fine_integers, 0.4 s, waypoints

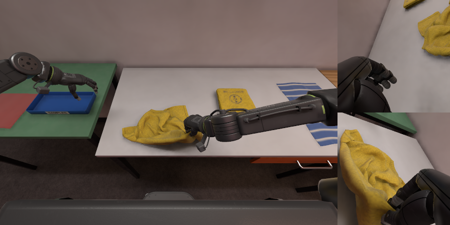R 370 -83 969, 0 0 -100, 79 61 0, 0, tips 13 30 105, 18 42 105, 4 43 106, -11 39 103, -23 40 92. L 521 356 1032, 0 0 -100, -61 79 0, 59, tips 13 -4 105, 18 -75 106, 3 -76 105, -10 -76 102, -24 -78 90. Base. Head 0 54. Camera 126 1 1453, 58 0 -81, 0 -100 0
37027,-8268,96856,-13831,-28200,-22,0,1278,2992,10544,1802,4175,10540,366,4306,10626,-1105,3942,10295,-2319,4037,9218,52105,35587,103209,10078,-29739,69,5912,1259,-374,10482,1766,-7527,10561,336,-7564,10524,-1046,-7633,10215,-2364,-7759,9048,0,0,0,17,9498

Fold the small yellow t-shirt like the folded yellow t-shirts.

33891,-8655,94445,-13185,-28505,-9,8,2010,7762,7188,1396,1449,8881,439,2815,9773,-1074,3907,10242,-2312,4034,9217,52091,35579,103207,10082,-29741,54,5955,1272,-343,10481,1765,-7609,10556,336,-7582,10525,-1050,-7635,10221,-2366,-7763,9046,5,1,-1,19,9492
